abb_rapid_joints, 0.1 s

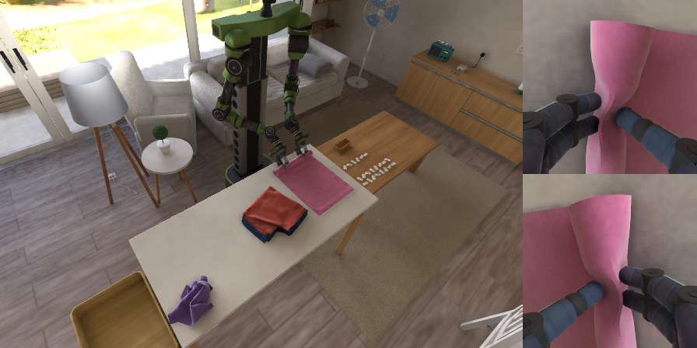R joints -31 -26 109 -56 -37 -115, 415 -130 816, 43 -1 -90, -90 3 -43, 14, tips 0 -15 144, 12 16 146, -12 17 146. L joints -42 -21 106 -59 -44 -109, 415 49 815, 42 0 -91, 91 0 42, 12, tips 0 14 144, 12 -16 146, -12 -15 146. Torso joints 672. Base. Camera 1259 -1083 2140, -49 45 -75, 63 78 5
T_ROB_R: MoveAbsJ [-31.3,-25.5,109.3,-56.1,-37.1,-115.2], vmax, fine, tool0;
T_ROB_R: g_MoveTo 14.1;
T_ROB_R: Set_thumb [0.0,-14.6,143.6];
T_ROB_R: Set_index [11.5,16.5,145.8];
T_ROB_R: Set_middle [-11.5,16.6,145.9];
T_ROB_L: MoveAbsJ [-41.6,-20.9,105.9,-58.6,-44.3,-109.2], vmax, fine, tool0;
T_ROB_L: g_MoveTo 12.2;
T_ROB_L: Set_thumb [0.0,13.8,143.7];
T_ROB_L: Set_index [11.5,-15.8,145.6];
T_ROB_L: Set_middle [-11.5,-15.1,145.9];
Set_torso [671.7];
Set_base [0.0,0.0,0.0];

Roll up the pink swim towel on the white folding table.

T_ROB_R: MoveAbsJ [-31.2,-25.6,109.1,-56.3,-36.8,-114.9], vmax, fine, tool0;
T_ROB_R: g_MoveTo 10.9;
T_ROB_R: Set_thumb [0.0,-13.4,143.3];
T_ROB_R: Set_index [11.5,15.3,145.5];
T_ROB_R: Set_middle [-11.5,15.4,145.6];
T_ROB_L: MoveAbsJ [-41.5,-20.8,105.4,-58.8,-44.1,-108.9], vmax, fine, tool0;
T_ROB_L: g_MoveTo 0.0;
T_ROB_L: Set_thumb [0.0,11.9,143.1];
T_ROB_L: Set_index [11.5,-13.8,144.9];
T_ROB_L: Set_middle [-11.5,-12.7,145.1];
